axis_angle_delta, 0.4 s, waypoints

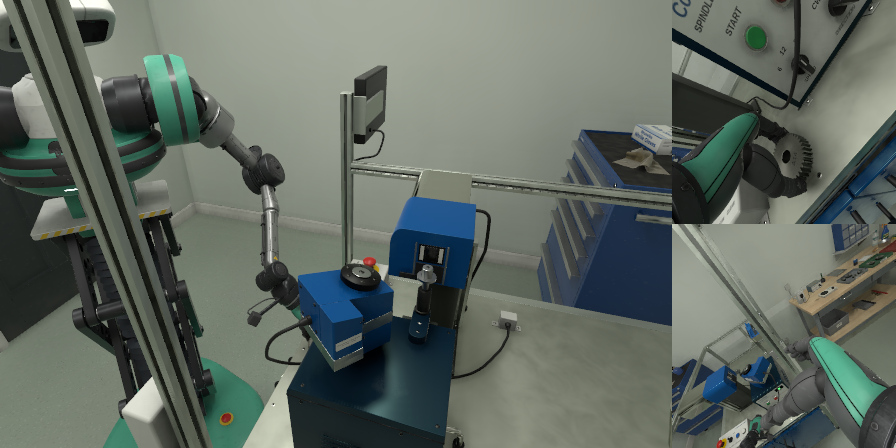R 439 -37 1373, -11 88 -47, 99 8 -7, 96, tips 15 -12 123, 21 106 124, 4 106 125, -13 107 122, -28 104 102. L 348 410 764, -6 26 -96, -86 -51 -8, 69, tips 20 0 124, 24 -86 129, 2 -82 130, -13 -107 122, -28 -104 102. Camera 963 162 1491, -79 37 -50, 43 90 -2

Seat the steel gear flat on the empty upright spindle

right position: 0.0 0.0 0.0
left position: -0.1 -0.2 4.7; rotation: 0.01 -0.52 -0.85 0.5; gripper: 5.4; thumb: -0.1 -3.1 -0.3; index: -0.1 1.4 0.1; middle: 0.1 1.3 -0.2
